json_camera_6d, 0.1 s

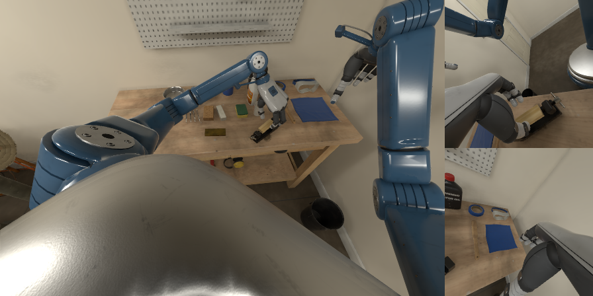R 470 -235 609, 0 58 82, 63 -64 45, 136, tips 21 -15 175, 30 148 177, 6 149 178, -18 150 173, -40 147 146. L 234 -144 786, 14 48 87, -62 -64 45, 53, tips 22 -31 176, 33 -105 178, 9 -105 177, -14 -57 92, -30 -56 83. Camera 1557, 0 -57 -82
{"right": {"position": [0.470, -0.235, 0.609], "rotation": [-0.781, -0.509, 0.363, 0.625, -0.639, 0.449], "gripper": 0.136, "thumb": [0.021, -0.015, 0.175], "index": [0.030, 0.148, 0.177], "middle": [0.006, 0.149, 0.178], "ring": [-0.018, 0.150, 0.173], "little": [-0.040, 0.147, 0.146]}, "left": {"position": [0.234, -0.144, 0.786], "rotation": [-0.769, 0.603, -0.212, -0.624, -0.637, 0.453], "gripper": 0.053, "thumb": [0.022, -0.031, 0.176], "index": [0.033, -0.105, 0.178], "middle": [0.009, -0.105, 0.177], "ring": [-0.014, -0.057, 0.092], "little": [-0.030, -0.056, 0.083]}}

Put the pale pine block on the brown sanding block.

{"right": {"position": [0.470, -0.235, 0.609], "rotation": [-0.781, -0.509, 0.363, 0.625, -0.639, 0.448], "gripper": 0.136, "thumb": [0.021, -0.015, 0.175], "index": [0.030, 0.148, 0.177], "middle": [0.006, 0.149, 0.178], "ring": [-0.018, 0.150, 0.173], "little": [-0.040, 0.147, 0.146]}, "left": {"position": [0.238, -0.131, 0.808], "rotation": [-0.768, 0.605, -0.209, -0.625, -0.637, 0.452], "gripper": 0.056, "thumb": [0.022, -0.028, 0.177], "index": [0.033, -0.106, 0.178], "middle": [0.009, -0.105, 0.177], "ring": [-0.014, -0.057, 0.094], "little": [-0.029, -0.055, 0.085]}}
